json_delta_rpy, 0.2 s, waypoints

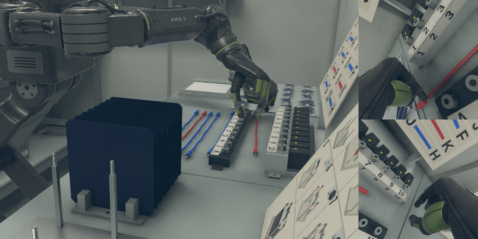R 619 -230 133, -2 -25 -97, 99 -11 0, 8, tips 15 30 124, 15 63 126, 6 44 75, -10 40 67, -22 39 60. L 665 195 19, 2 34 -94, -99 11 2, 0, tips 9 -58 116, 21 -30 116, 6 -47 62, -10 -43 56, -22 -42 51. Base. Camera 625 -1110 391, -18 94 -31, 98 19 2

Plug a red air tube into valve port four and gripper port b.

{"right": {"position": {"x": 1.4, "y": 12.7, "z": -0.3}, "thumb": {"thumb_x": -0.1, "thumb_y": 0.0, "thumb_z": 0.2}, "index": {"index_x": -0.2, "index_y": 0.6, "index_z": 0.1}, "middle": {"middle_x": 0.0, "middle_y": -0.1, "middle_z": 0.0}, "ring": {"ring_x": 0.0, "ring_y": 0.0, "ring_z": 0.1}, "little": {"little_x": 0.1, "little_y": 0.0, "little_z": 0.1}}, "left": {"position": {"x": 0.1, "y": -0.6, "z": 2.8}, "grip": 0.01, "thumb": {"thumb_x": 3.0, "thumb_y": 24.0, "thumb_z": 6.0}, "index": {"index_x": -3.0, "index_y": -26.0, "index_z": 9.0}, "middle": {"middle_x": 0.0, "middle_y": 4.0, "middle_z": 8.0}, "ring": {"ring_x": 0.0, "ring_y": 1.0, "ring_z": 5.0}, "little": {"little_x": 0.0, "little_y": 2.0, "little_z": 5.0}}, "base": {"forward": -0.1, "left": 0.2, "turn_left": 0.0}}
